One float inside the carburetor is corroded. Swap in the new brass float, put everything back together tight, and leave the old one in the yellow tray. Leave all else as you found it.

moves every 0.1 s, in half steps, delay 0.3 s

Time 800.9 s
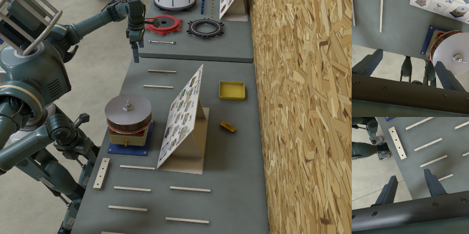C543 R422736448514595528595495470056e349714415 L460724584502600503490504401110e427699647

R519494550500484502500e551496505
R514496545498484500500e547494506 Le500506498
R514492541496484500500e545488508
R512488539492486501500e545482510 Le500504498
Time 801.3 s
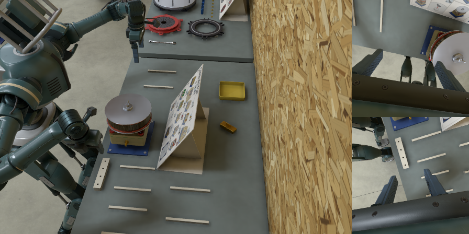C543 R426737459509594533598497481056e360717415 L460724584502600503490504401110e427698647

R509490535490486501500e539474510
R507490529490488501500e535476511
R507490527490488501500e531470511
R504492524488490499500e529472511
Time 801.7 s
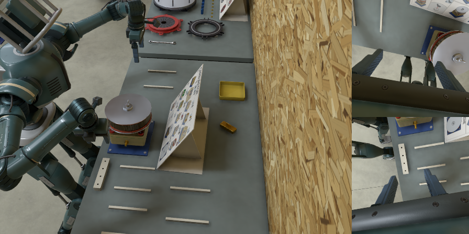C543 R429736468504595530600498493056e370714417 L460724584502600503490504401110e427699647

R504488520488492499500e525472514 Le500504498
R504490516488492499500e521468512
R503490514488494499500e519470512
R501490512488494499500e515468513
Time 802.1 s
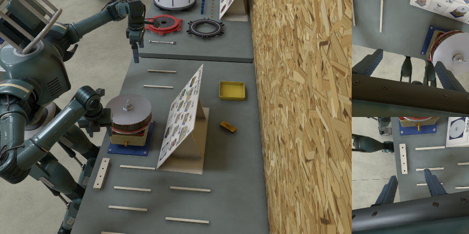C543 R431734474501598522600498502056e378708419 L460724584502600503490504401110e427699647

R501492508488496501500
R503490506490498501500e511474511
R500492504490498499500
R500494502492498499500e505480508
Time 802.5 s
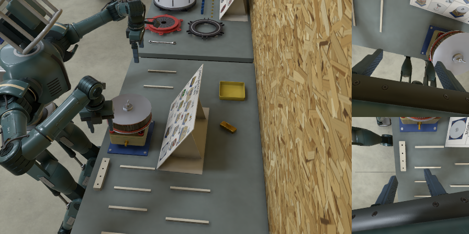C543 R431732478501599512600498508056e382701422 L459724584502600504490504401110e427699647

R500496502494498499500
R500496502494498499500
R500496502e502486504
R500496502498500500500
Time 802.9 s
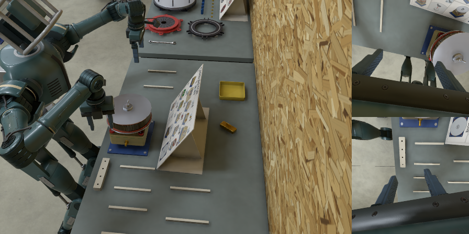C543 R431730478501600505600499509056e384696424 L459724584502600503490504401110e427699647

hold
hold
hold
R503502508
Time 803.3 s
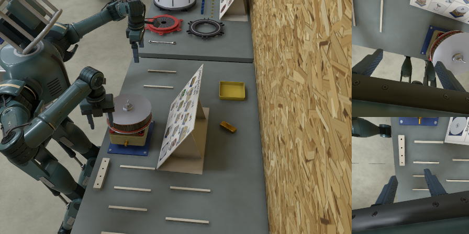C543 R432729479501600502599499510056e384694425 L460724584502600503490504401110e427699647

R506504518500500500503
R509508535
R515510551500500500493
R518514563
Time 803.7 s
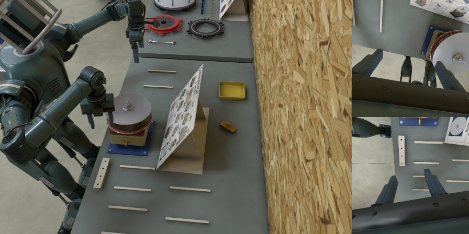C543 R432729480501600502599499510057e385694425 L459724584502600503490504401110e427699647

R519516569500500500493
R519516573e549482546
R519514575
R519512575
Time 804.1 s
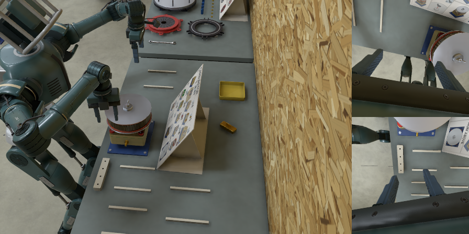C543 R435732492501600501599499510050e393692430 L460724584502600504490504401110e427699647

R521514572500500500496
R521516570
R521516572
R519514569
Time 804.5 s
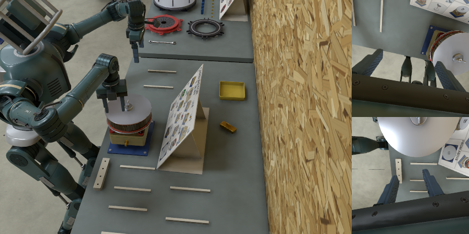C543 R440735508501600501599499510047e404688441 L460724584502600503490504401110e427699647

R516516565502500500493
R513520555
R508524545502500498495
R505524536
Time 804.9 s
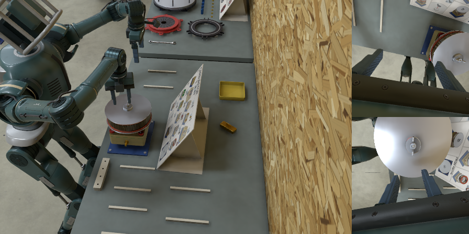C543 R444738524501600501599499510042e414687454 L460724584502600504490504401110e427699647

R503520528500500500500
R502514518
R501510510
R500506504
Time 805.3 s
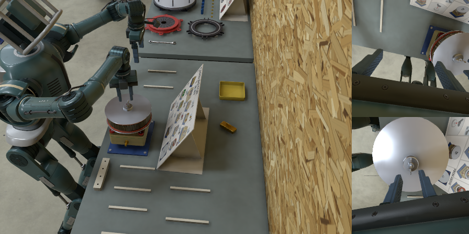C543 R446743533501600501599499510034e419689463 L460724584502600504490504401110e427699647

hold
hold
R500502500
R500504500500500500503
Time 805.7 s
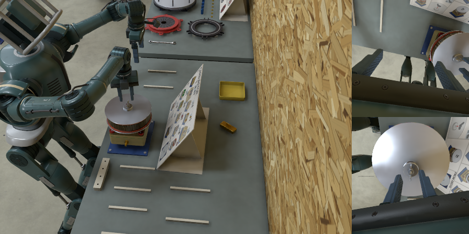C543 R446745535501600501599499510034e420690466 L460724584502600503490504401110e427699647

R500510498
R500516498500500500493
R500522498
R500524498500500500493
R500522498
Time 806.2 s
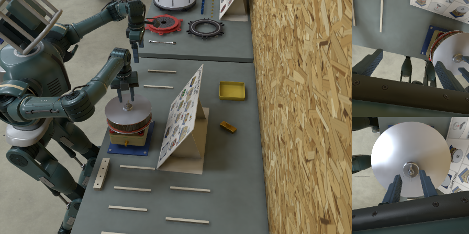C543 R446747535501600501599499510037e420690465 L460724584502600503490504401110e427699647

R502518498
R502514498
R500508500
R500504500
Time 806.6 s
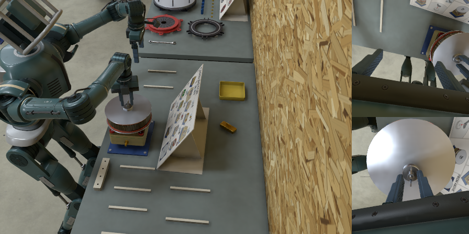C543 R446752535501600501599499510028e421692465 L460724584502600503490504401110e427699647

hold
hold
hold
R500498500500500500472
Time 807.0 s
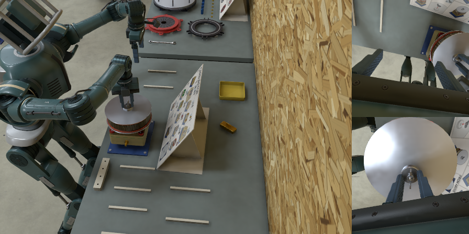C543 R446753535501600501599499510028e421694465 L460724584502600503490504401110e427699647

hold
hold
hold
hold
hold
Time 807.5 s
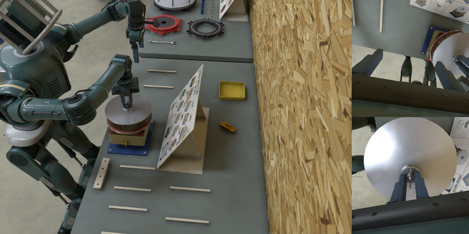C543 R446753535501600501599499510014e421693465 L460724584502600503490504401110e427699647

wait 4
R498500500
hold
hold
R498500500500494500500
R498500500500484500500
R498500500500470500500
R498500500500456500500
R496500500500446500500
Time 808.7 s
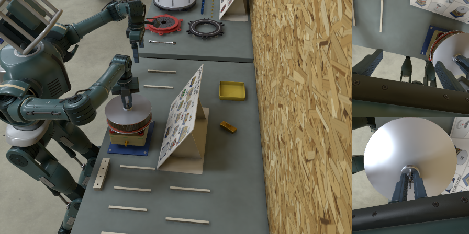C543 R446753535501600501599499512013e421694465 L460724584502600503490504401110e427699647

R496500500500440500500
R496500500500436500500
R496500500500436500500
R496500500500436500500e500502498
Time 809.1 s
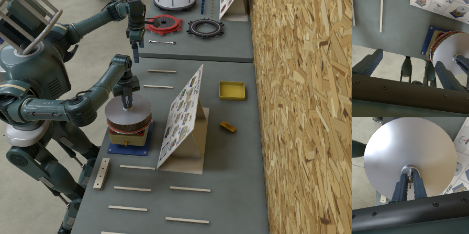C543 R446753535500600501591499541013e421695464 L460724584502600503490504401110e427699647

R496500500500438500500
R496500500500442500500
R496500500500450502500
R496500498500464502500
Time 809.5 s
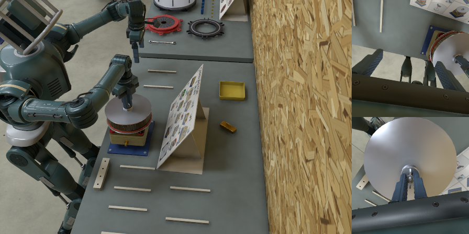C543 R447753535500600502562499578013e422696464 L460724584502600503490504401110e427699647

R496500498500478502500
R496500498500490500500
hold
R496500498500498502500
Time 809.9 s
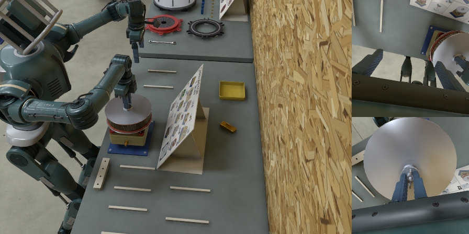C543 R447753535500600501531499595013e422698464 L460724584502600503490504401110e427699647

hold
hold
R496500498500488502500
R496500498500474502500
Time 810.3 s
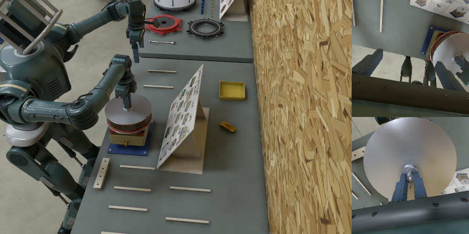C543 R447753535500600502527499596013e422698464 L460724584502600503490504401110e427699647

R496500498500454500500
R496500498498434500500
R496500498498416502500
R496500498498404502500
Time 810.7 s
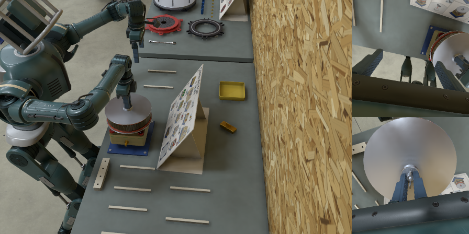C543 R447753536499600502513498599013e422698464 L460724584502600503490504401110e427699647

R496500498500400500500
R496500496500398500500
R496500496498398502500
R496500496498398500500
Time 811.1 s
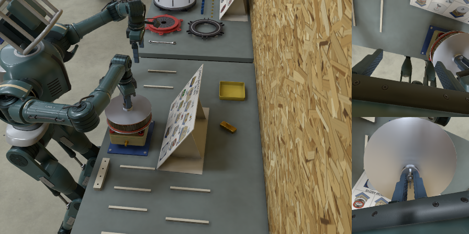C543 R447753536499600501451499587013e423701464 L460724584502600503490504401110e427699647

R496500496498400500500
R496500496498398500500
R496500496498398500500e500504500
R498500496498400500500
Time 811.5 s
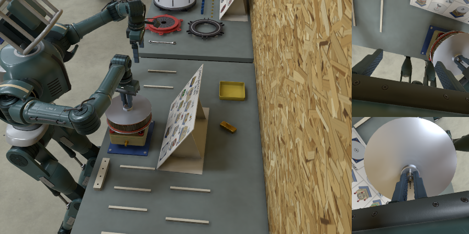C543 R446753537499600500404499529013e423704464 L460724584502600503490504401110e427699647

R498500496498400500500
R498500496498398500500
R498500496498398500500
R498500496498400500500
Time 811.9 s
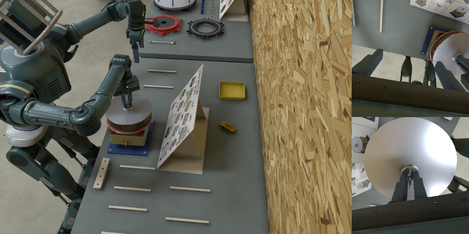C543 R445753537500600499411500454013e423705464 L460724584502600503490504401110e427699647

R498500498498398500500
R498500498498398500500
R498500498498400500500
R498502498498400500500e500500500
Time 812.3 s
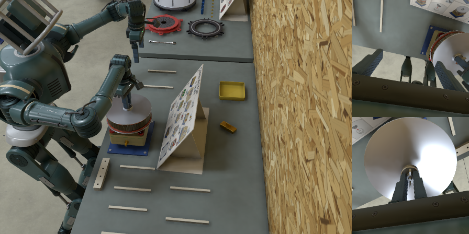C543 R445753536501600499468500405013e424707464 L460724584502600503490504401110e427699647

R498502498498408500500
R498502498498422500500
R498502498500444502500
R498502500500466502500
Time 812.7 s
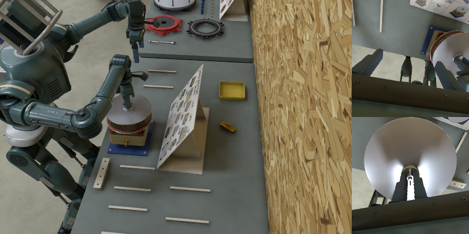C543 R445753535502600500541499409013e424708464 L460724584502600503490504401110e427699647

R498502500498484500500
hold
hold
R498498500
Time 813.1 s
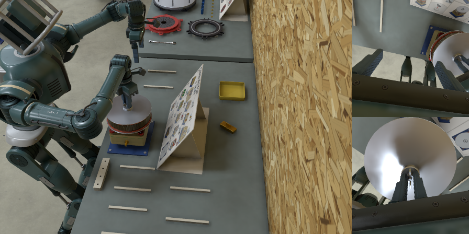C543 R445753535502600501570499429013e424709464 L460724584502600503490504401110e427699647

R498496498
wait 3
R498496500500498500539
hold
R498496500500500500500
hold
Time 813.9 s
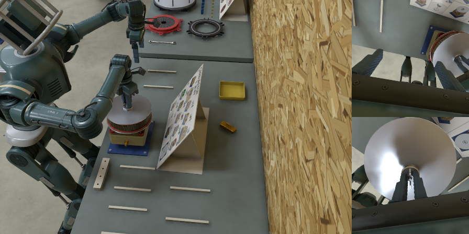C543 R445753535502600500571499429013e424709465 L460724584502600503490504401110e427699647

hold
hold
hold
hold
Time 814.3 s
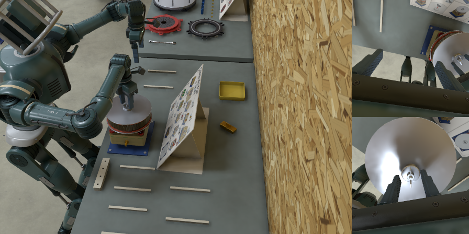C543 R445752535502600500571499430046e424709465 L460724584502600503490504401110e427699647

hold
R500502500
R500504500500506500500
R500504500500516500500
R500500500500534500500
R500500500500556500500
R500500500500574500500
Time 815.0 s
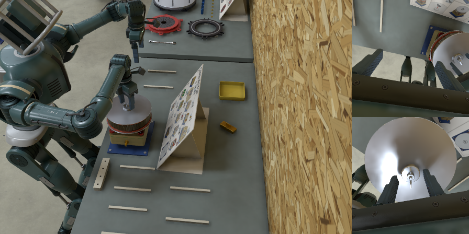C543 R445753535502600500570499428052e424709465 L460724584502600503490504401110e427699647

R500500500500590500500
R500498500500596500500
R500500500500598500500
R500500500500600500500
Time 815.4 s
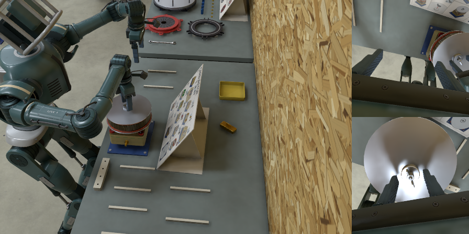C543 R445753535502600499536499407052e424709465 L460724584502600503490504401110e427699647

R500500500502598500500
R500500500502598500500e498486496
R500500498500598500500
R500500500500600500500
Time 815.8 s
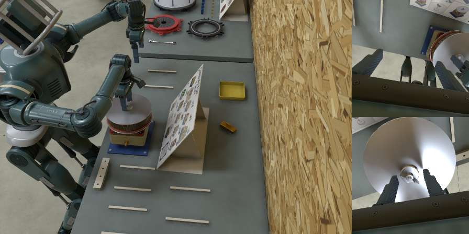C543 R445753536501600498463498407052e424707465 L460724584502600503490504401110e427699647

R500500500500600500500
R500500500500598500500
R500500500500598500500
R500500500500598500500
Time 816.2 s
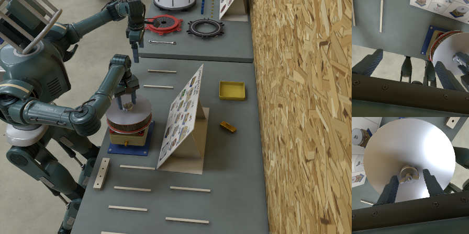C543 R445753536500600498409499458052e424705464 L459724584502600503490504401110e427699647

R500500500500600500500
R500500500500600500500e496484498
R500500500500598500500
R500498500500598500500
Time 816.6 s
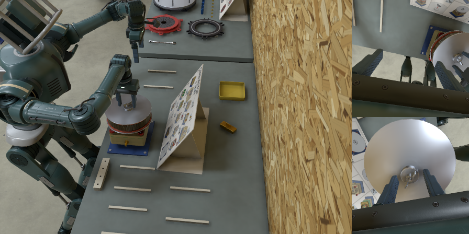C543 R446753536499600499405499531052e423703464 L460724584502600503490504401110e427699647

R500500500500598500500
R500500500500600500500
R500500500500600500500
R500500500500598500500
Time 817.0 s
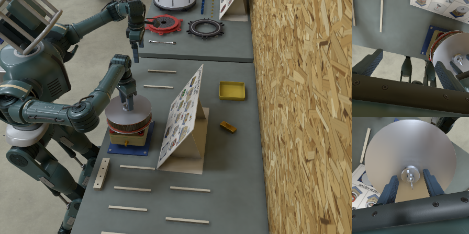C543 R446753536498600500453499588052e423700464 L460724584502600503490504401110e427699647

R500500500500598500500
R500500500500592500500
R500500500500582500500
R500500500500564500500
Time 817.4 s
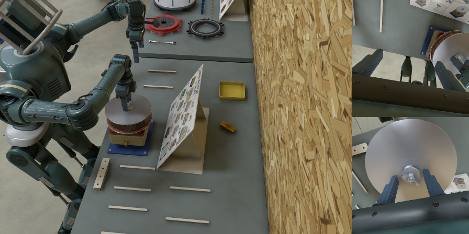C543 R446753535499600502527499596052e422698464 L460724584502600503490504401110e427699647

R500500500500542500500e498486502
R500500500500524500500
hold
hold
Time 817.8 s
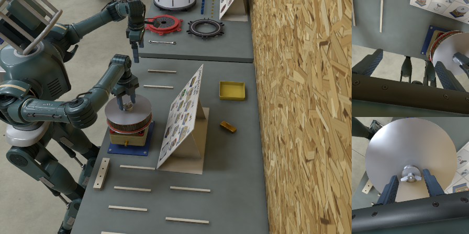C543 R446753535500600502578499563052e422696464 L460724584502600503490504401110e427699647

hold
R500500500500500500460
R500500500500500500460
R500500500500500500460
R498500498498500500460
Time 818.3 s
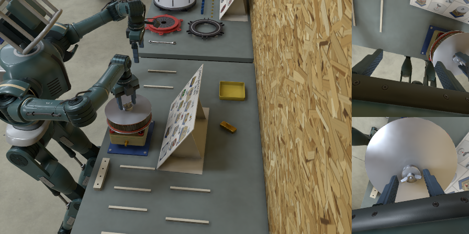C543 R446753535500600502584499554052e421695464 L460724584502600503490504401110e427699647

R496500498500500500490
R496500498500500502490
R496498498500500502490
R496494498
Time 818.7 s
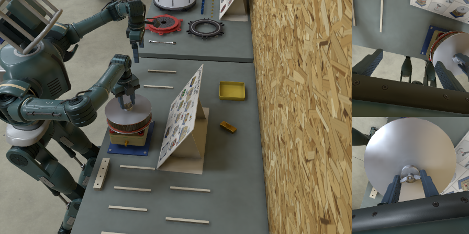C543 R446753535501600502584498554040e421695464 L460724584502600503490504401110e427699647

R496494498498494500500
R496494498498482500500
R496494498500464500500
R496494498500442502500
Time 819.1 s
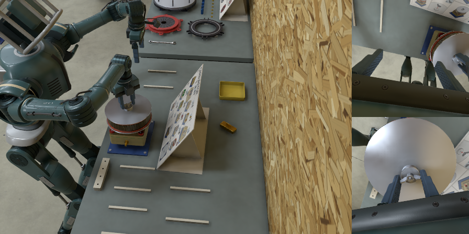C543 R446753535500600502584498554040e421695464 L460724584502600503490504401110e427699647

R496494498500420500500
R496494498498406500500
R496494498498398500500
R496494498498396500500
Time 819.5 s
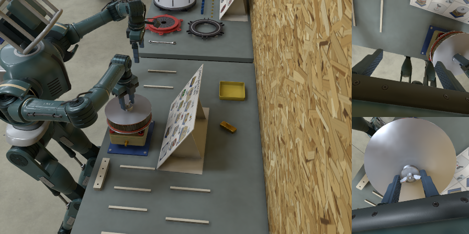C543 R447753535500600502561498579040e422696464 L460724584502600503490504401110e427699647

R496494498498396500500
R496494498498396500500
R496494498498396500500
R496494498498396500500
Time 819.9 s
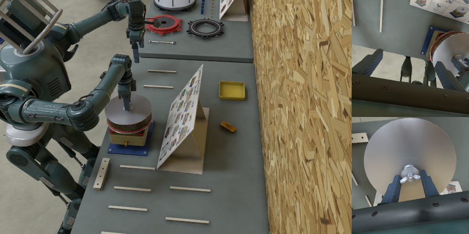C543 R447753536499600501489498599040e422699464 L460724584502600503490504401110e427699647

R496494498498394500500
R496494498498396500500
R496494498500396500500
R496494498500396500500
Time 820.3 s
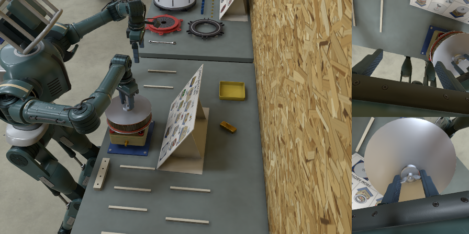C543 R446753536498600500422499563040e423702464 L460724584502600503490504401110e427699647

R496494498500396500500
R496494498500396500500e500500500
R498494498500396498500
R498494498500396498500
